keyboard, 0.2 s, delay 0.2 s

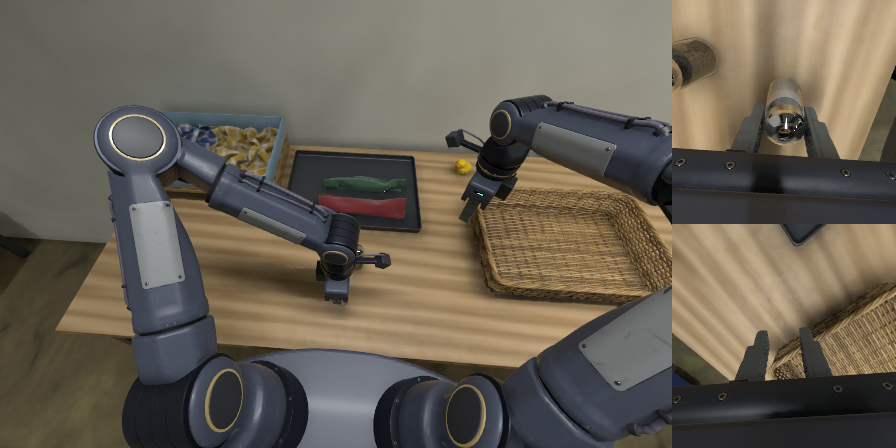R 286 509 392, 0 100 0, 59 0 80, 30. L 4 658 271, 0 100 0, -8 0 -100, 37. Base. Head 5 55. Camera 712, 0 82 57, 100 0 0

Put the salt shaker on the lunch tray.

L> a4 r16 w3 x4
